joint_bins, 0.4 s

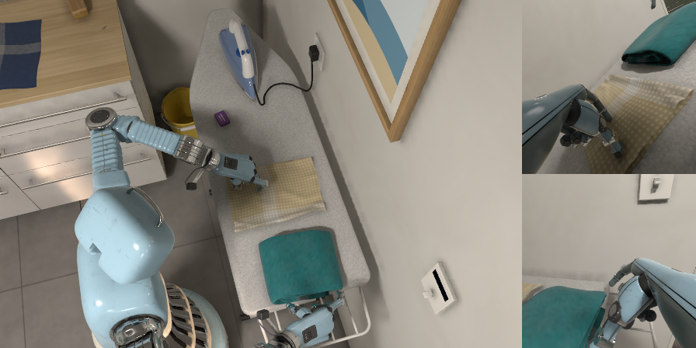R joints 22 76 -9 137 54 -50 83, 498 -143 969, 1 64 -77, 100 -1 0, 73, tips 16 22 126, 16 155 127, 7 69 82, -9 63 72, -21 60 63. L joints -9 72 18 143 59 -59 27, 419 252 897, -1 1 -100, -94 34 1, 26, tips 17 -54 128, 16 -123 127, 7 -70 80, -9 -62 69, -21 -60 60. Torso joints 310. Camera 289 -427 2337, 11 44 -89, 97 -26 -1

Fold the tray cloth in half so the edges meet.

128 128 128 128 128 127 129 171 128 128 128 128 128 128 128 128 128 128 128 128 128 128 128 128 128 129 128 129 128 128 54 128 127 128 128 127 128 128 128 127 128 127 127 127 128 127 128
